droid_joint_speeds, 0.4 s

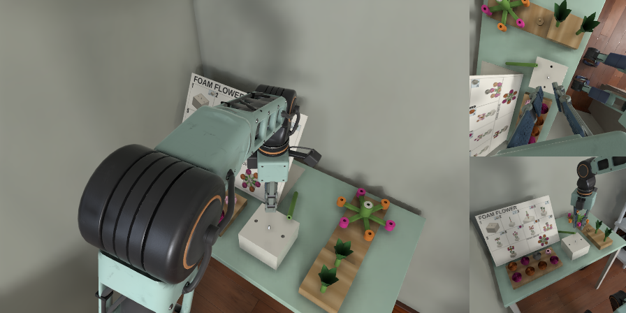R joints 9 16 21 103 -6 62 -110, 477 65 209, 0 0 -100, -83 -56 0, 26. Torso joints 230. Base. Camera 84 -157 842, 53 43 -73, 58 -81 -6

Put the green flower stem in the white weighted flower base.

[0.06, 0.00, 0.08, 0.01, -0.02, 0.00, -0.53, 0.99, 0.000, 0.000, 0.000, 0.000]
